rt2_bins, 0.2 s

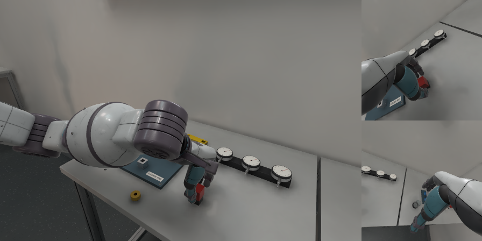R 655 -272 297, 0 0 -100, 100 0 0, 119, tips 21 -13 152, 30 130 154, 6 130 155. L 627 26 49, 0 0 -100, -94 -35 0, 46, tips 22 -25 153, 30 -91 154, 6 -91 154. Camera 364 -251 439, 53 72 -45, 81 -59 0

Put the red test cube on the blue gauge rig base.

0 128 128 128 128 128 128 0 128 128 128 128 128 128 128 128 128 128 128 126 128 128 128 191 128 122 128 128 133 128 128 134 128
